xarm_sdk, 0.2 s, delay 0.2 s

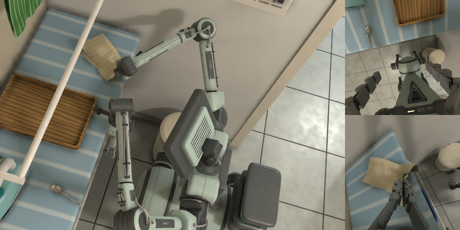R 496 -361 924, 20 -48 -85, -70 54 -47, 1. L 406 30 1081, 0 0 -100, 0 -100 0, 116. Camera 305 618 2393, -4 -49 -87, -96 -23 18
right.set_servo_cartesian([495.9, -361.2, 924.0, -151.4, -13.3, -134.6])
right.set_gripper_position(11)
left.set_servo_cartesian([406.5, 30.3, 1081.3, 179.9, 0.0, 0.2])
left.set_gripper_position(850)

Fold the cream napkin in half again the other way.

right.set_servo_cartesian([535.0, -391.3, 948.9, -168.1, -14.9, -130.6])
right.set_gripper_position(0)
left.set_servo_cartesian([406.6, 30.2, 1081.2, 179.9, 0.0, 0.1])
